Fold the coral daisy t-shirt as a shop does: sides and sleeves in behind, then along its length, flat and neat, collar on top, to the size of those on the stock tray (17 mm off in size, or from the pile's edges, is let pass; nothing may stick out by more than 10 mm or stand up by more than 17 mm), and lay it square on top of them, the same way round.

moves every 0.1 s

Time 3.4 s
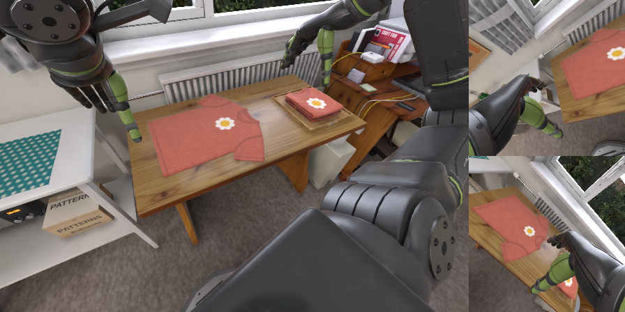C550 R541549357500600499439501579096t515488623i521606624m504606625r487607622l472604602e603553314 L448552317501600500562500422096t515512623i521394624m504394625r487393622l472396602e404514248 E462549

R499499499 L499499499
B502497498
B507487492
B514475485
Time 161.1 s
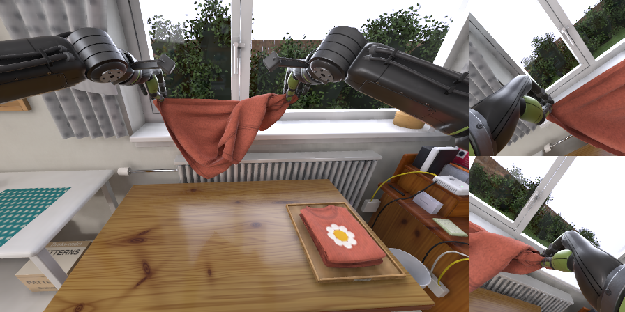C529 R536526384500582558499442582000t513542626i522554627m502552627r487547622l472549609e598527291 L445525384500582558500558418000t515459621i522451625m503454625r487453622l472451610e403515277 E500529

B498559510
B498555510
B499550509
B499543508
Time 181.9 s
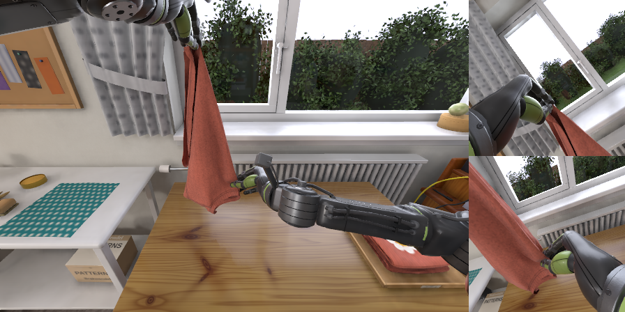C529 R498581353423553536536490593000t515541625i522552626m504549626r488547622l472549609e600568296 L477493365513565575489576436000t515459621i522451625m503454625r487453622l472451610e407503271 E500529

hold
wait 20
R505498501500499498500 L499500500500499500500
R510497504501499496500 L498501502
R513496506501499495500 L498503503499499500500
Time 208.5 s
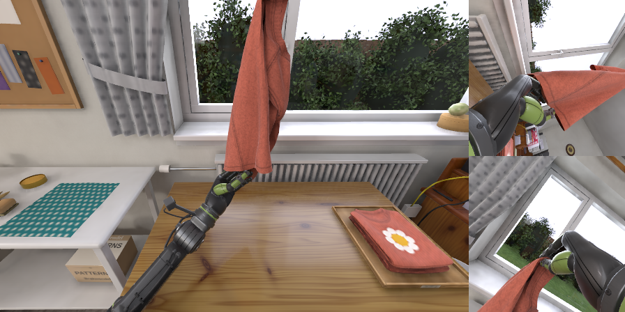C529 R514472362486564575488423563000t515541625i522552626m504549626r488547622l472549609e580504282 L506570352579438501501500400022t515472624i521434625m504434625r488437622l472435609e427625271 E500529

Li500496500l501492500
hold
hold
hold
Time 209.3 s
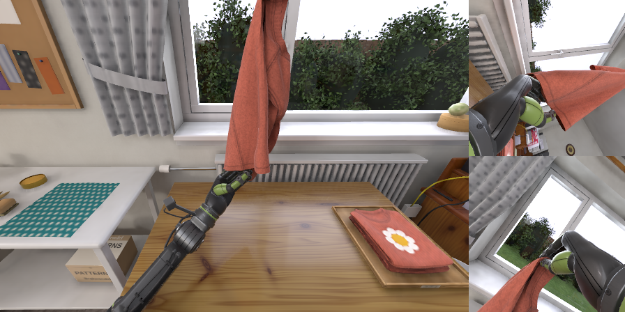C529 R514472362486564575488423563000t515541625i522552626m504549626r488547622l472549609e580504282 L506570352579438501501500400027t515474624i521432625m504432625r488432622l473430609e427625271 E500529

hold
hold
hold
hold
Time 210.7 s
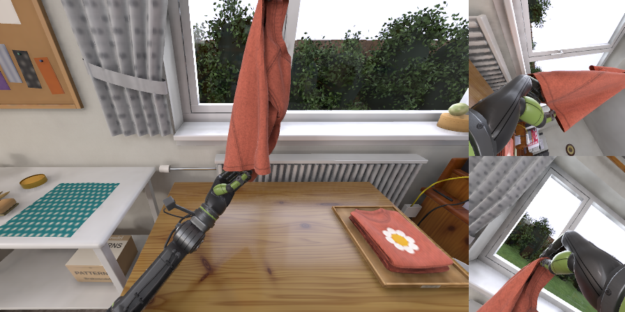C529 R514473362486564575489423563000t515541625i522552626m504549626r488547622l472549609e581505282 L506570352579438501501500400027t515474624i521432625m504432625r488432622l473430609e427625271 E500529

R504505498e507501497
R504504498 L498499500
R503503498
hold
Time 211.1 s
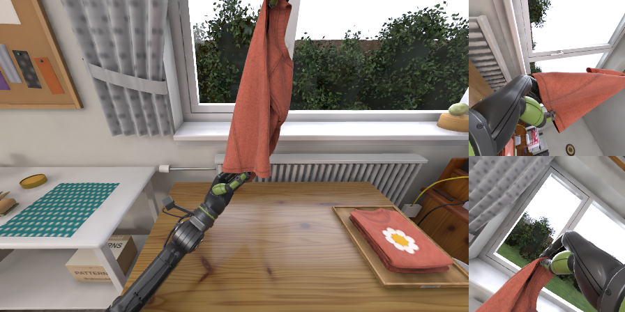C529 R516476362486564575488423563000t515541625i522552626m504549626r488547622l472549609e584506281 L505570353579438501501500400027t515474624i521432625m504432625r488432622l473430609e426625271 E500529

R500500499
hold
hold
hold
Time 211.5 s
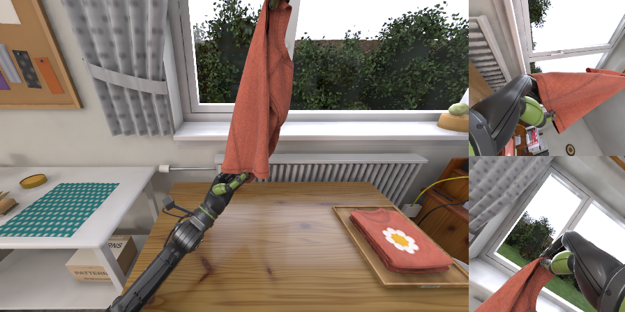C529 R516476362486564575488423563000t515541625i522552626m504549626r488547622l472549609e584506281 L505570353579438501501500400027t515474624i521432625m504432625r488432622l473430609e426625271 E500529

hold
Lt500496500i500504500m500504500r500505500l500505500
hold
Lt500496500i500504500m500504500r500506500l500505500
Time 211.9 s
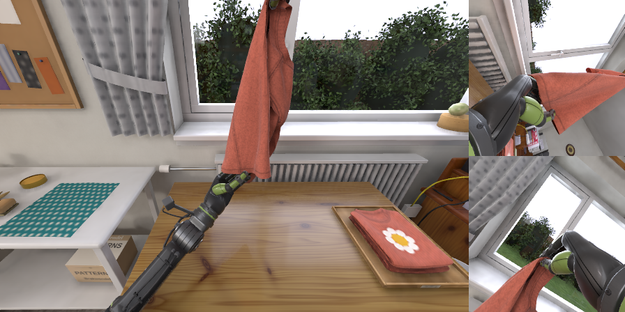C529 R516476362486564575488423563000t515541625i522552626m504549626r488547622l472549609e584506281 L505570353579438501501500400022t515472624i521435625m504435625r488436622l473434609e426625271 E500529

Lt500497500i500505500m500504500r500506500l500505500
Lt500497500m500504500r500506500l500506500
Lt500497500i500505500m500504500r500506500l500506500
Lt500497500i500505500m500504500r500506500l500506500
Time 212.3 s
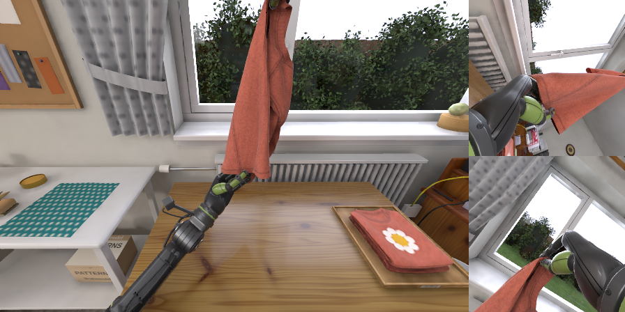C529 R516476362486564575488423563000t515541625i522552626m504549626r488547622l472549609e584506281 L505570353579438501501500400013t516468624i521440625m504440625r488443622l473440610e426625271 E500529

Lt499497500i500505500m500504500r500506500l500506500
Lt499497500i500505500m500504500r500506500l500506500
Lt500502500i500505500m500504500r500506500l500506500
Li500506499m500504500l500505500
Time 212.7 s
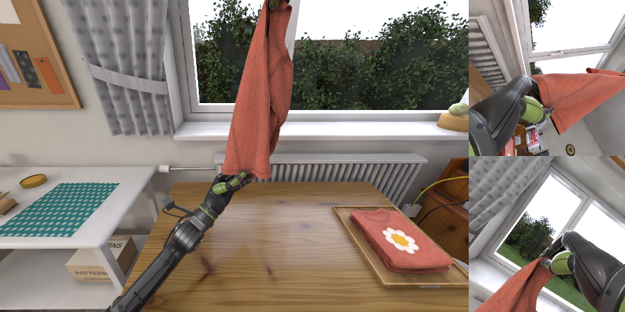C529 R516476362486564575488423563000t515541625i522552626m504549626r488547622l472549609e584506281 L505570353579438501501500400005t515465624i521447626m504445625r488451622l472448610e426625271 E500529

Li500506499m500505500
Li500505499m500505500
Lm500505500
Lt500494499m501501499
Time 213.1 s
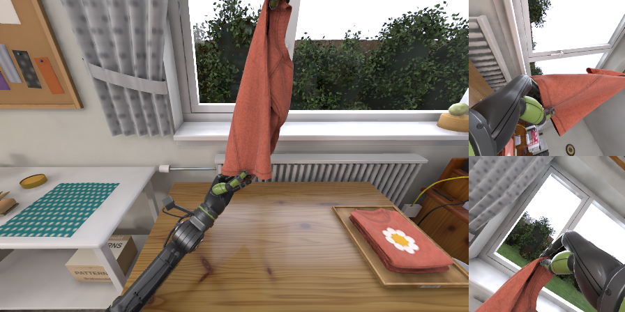C529 R516476362486564575488423563000t515541625i522552626m504549626r488547622l472549609e584506281 L505570353579438501501500400002t515468624i521453625m503451625r488453622l472451610e426625271 E500529

Lt502477492i499510495m501505497
Lt504463483i498518491m501508495
Lt506460478i497522488m501510494
Lt506462479m501509495
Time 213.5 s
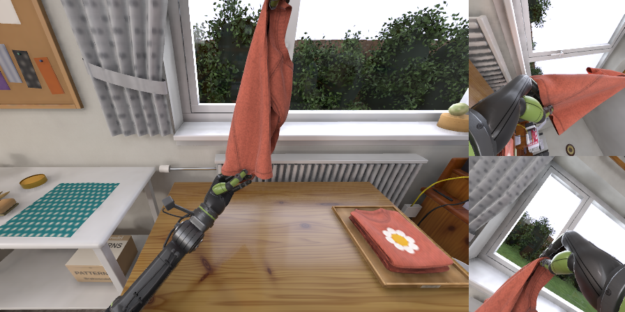C529 R516476362486564575488423563000t515541625i522552626m504549626r488547622l472549609e584506281 L505570353579438501501500400000t514462623i521450625m503453624r488453622l472451610e426625271 E500529

Lt506462479i497525487m502510495
Li497526486
Lt507462478
Lm503510495
hold
hold
Lt506462478
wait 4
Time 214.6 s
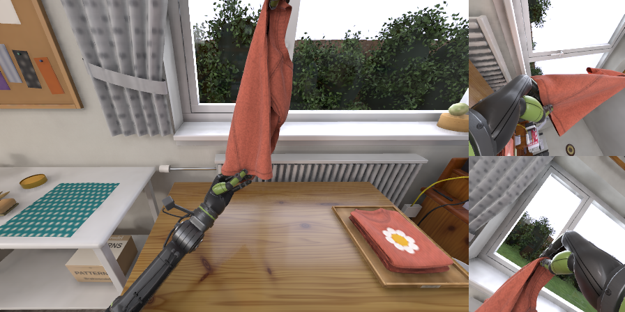C529 R516476362486564575488423563000t515541625i522552626m504549626r488547622l472549609e584506281 L505570353579438501501500400000t514461623i522450626m503455624r488453622l472451610e426625271 E500529

R501499498 L497498498500499503500
R503499499 L494497497500499506500
R504499499 L492495496500499507500
R504500499 L492495496500498508500
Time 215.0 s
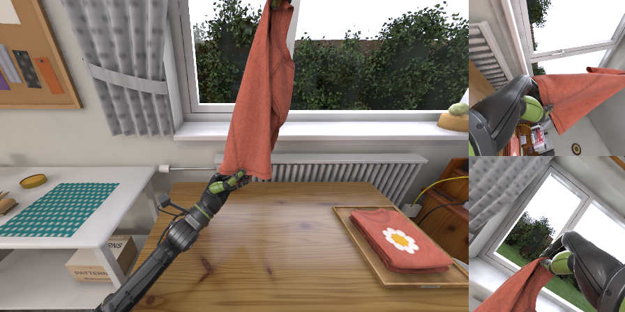C529 R517476363486564575488423563000t515541625i522552626m504549626r488547622l472549609e585506281 L503569352583444502503499400000t514461623i522450626m503455624r488453622l472451610e421623272 E500529

R505501499499501500500 L492495496500498510500
R505501499 L490495496500498511500
R506502500 L489494496500498512500
R507503500 L489493496500498513500
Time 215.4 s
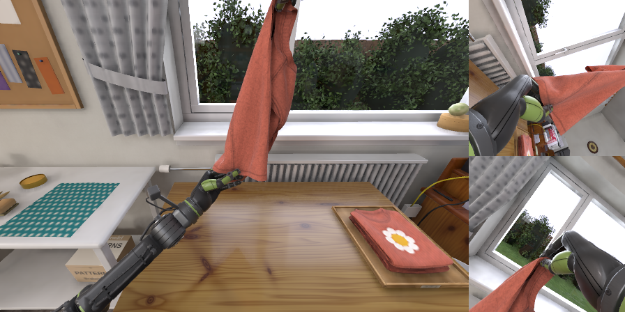C529 R520477363487565575489424564000t515541625i522552626m504549626r488547622l472549609e587507281 L500568351591459506506500400000t514461623i522450626m503455624r488453622l472451610e409615274 E500529

R508504500499501499500 L488493497500497513500
R507505500 L487493497500497514500
R507506501 L486492497500498515500
R509507501499501500500 L485491497500498516500
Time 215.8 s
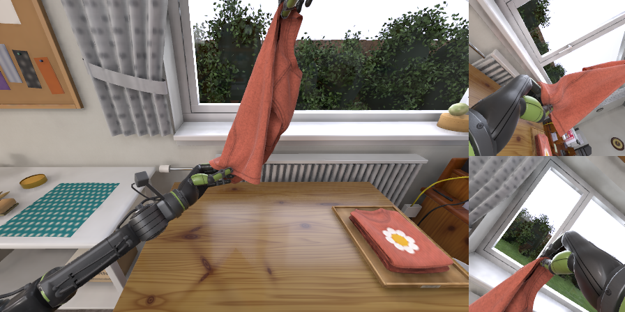C529 R523480364488566574489425565000t515541625i522552626m504549626r488547622l472549609e590509281 L494566350597478510510501401000t514461623i522449626m503455624r488453622l472451610e395601276 E500529

R510508501 L485491498500497516500
R510509502 L484491498500497517500
R511510503499501500500 L484490498500497518500
R511511503498501500500 L482490500501496518500
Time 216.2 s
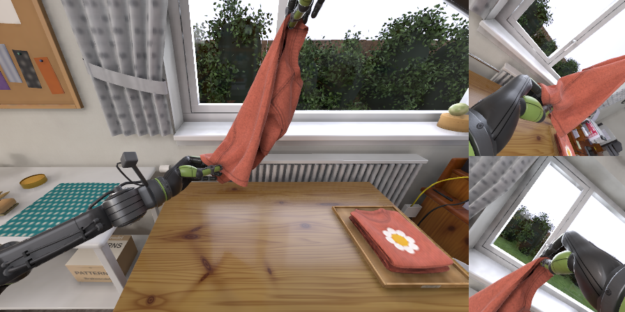C529 R527484365489567573490426566000t515541625i522552626m504549626r488547622l472549609e593511281 L487564350599503515515504401000t514461623i522449626m503455624r488453622l472451610e383579276 E500529

R512513504497501500500 L480490503501496517500
R514517507497501500500e509507499 L479489505501497518500
R515521509497501500500 L478489508501497518500
R515524509497501501500 L477488510501497518500e496459492
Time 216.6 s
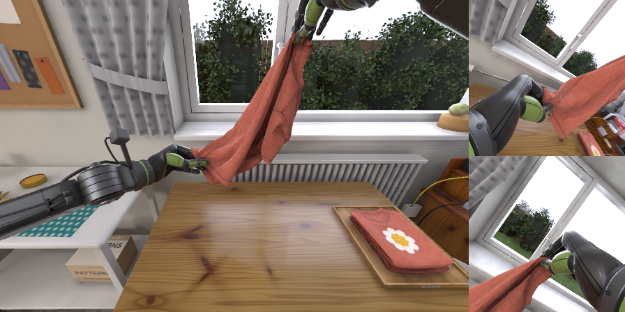C529 R533492369490570571491429570000t515541625i522552626m504549626r488547622l472549609e597515281 L477560353594528521519509402000t514461623i522449626m503455624r488453622l472451610e378559273 E500529

R514526511497501501500 L477487512501497518500e499464494
R513528512497502500500 L478486514502496518500e502471497
R511529513497502500500 L481487515502496518500
R508529513496501500500 L482486516501497518500
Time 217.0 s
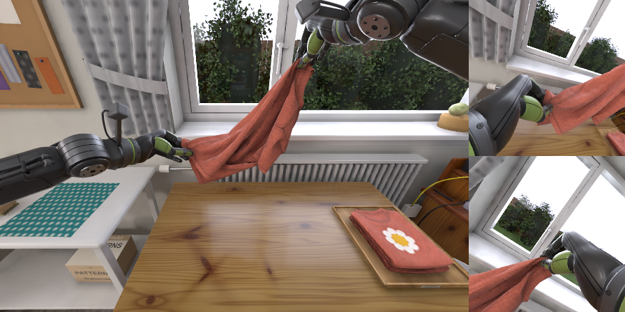C529 R538505374491573567493432573000t515541625i522553626m504549626r488547622l472549609e601521282 L466556360582551527521517404000t514460623i522449626m503455624r488453622l472451610e378546271 E500529

R505528514496501500500 L484485517502498517500
R503528515497501501500 L487486517503498515500
R501529516496501501500e498509508 L488487519504499513500
R501529517496501501500e496507508 L490486520505501511500
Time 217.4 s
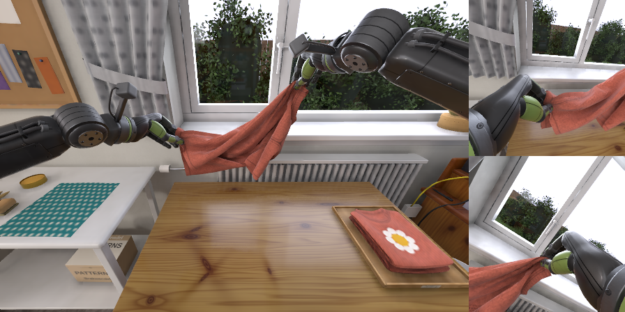C529 R540518381491577563495437577000t515541625i522553626m504549626r488547622l472549609e601526285 L459551368567567531519525405000t514460623i522449626m503455624r488453622l472451610e382540274 E500529

R499530518496501500500 L490485522505501511500
R500530519496501500500 L491486523505500511500
R500529520496501501500 L492486524505501510500
R501529520497501501500 L493486524505501509500
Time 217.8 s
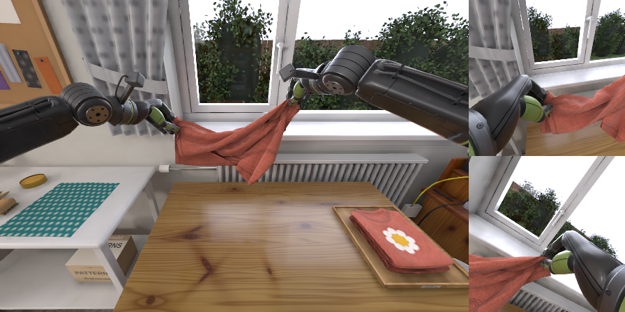C529 R539532390491581558496442581000t515542625i522553626m504549626r488547622l472549609e599530290 L454546379556575535513534407000t514460623i522449626m503455624r488453622l472451610e387537279 E500529

R499529520497501501500 L494487524505500509500e516491513
R499528520497501501500 L494487524505500509500e517491513
R500525519497500500500 L495487523504501508500
R500525518497500500500 L496487522504501507500
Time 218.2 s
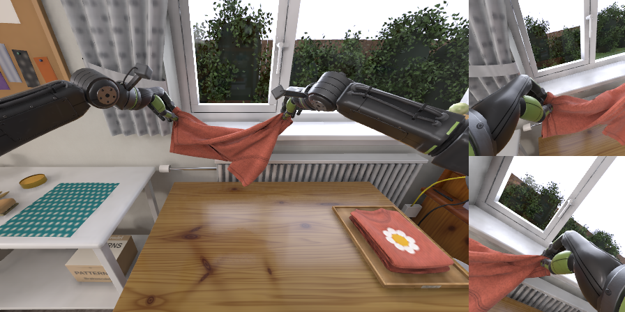C529 R539545399491584553498446584000t515542625i522553626m504549626r488547622l472549609e594535295 L451541390546579540507541409000t514460623i522449626m503455624r488453622l472451610e394534285 E500529

R499523516498501501500 L498489520503500507500
R499521515498501501500e488507509 L498490518503500506500
R499518513 L499490516503500505500
R500514511499500500500 L499492513503500504500
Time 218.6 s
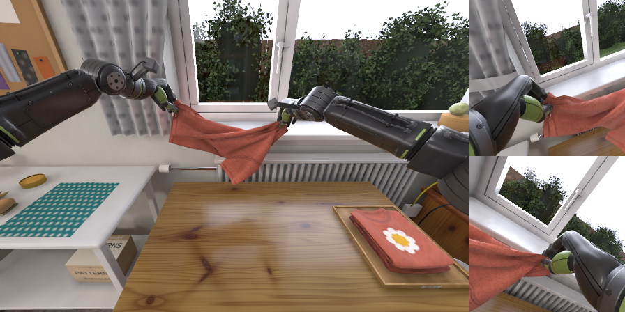C529 R538555406490586551499449586000t515542625i522553626m504549626r488547622l472549609e590539299 L449537399539582543502545411000t515460623i522449626m503455624r488453622l472451610e402532290 E500529

R500508506 L500495507
L499497502501500501500
hold
hold
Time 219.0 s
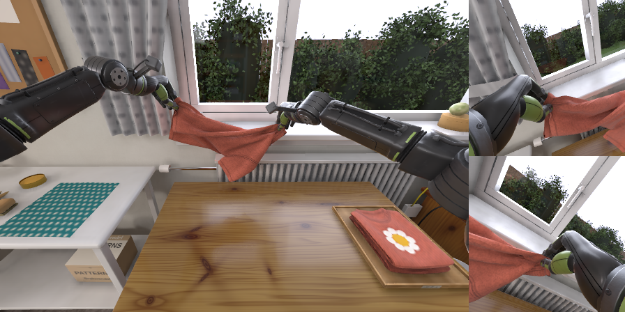C529 R538558407490586550499450586000t515542625i522553626m504549626r488547622l472549609e589540300 L449535402537582544501547412000t515460623i522449626m503455624r488453622l472451610e404532292 E500529

L501499498
hold
hold
hold
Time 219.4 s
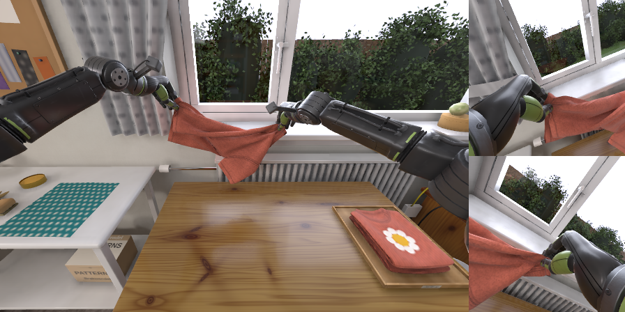C529 R538557408490586550499450586000t515542625i522553626m504549626r488547622l472549609e589540300 L449536402537582544501547412000t515460623i522449626m503455624r488453622l472451610e404532292 E500529

hold
hold
hold
hold
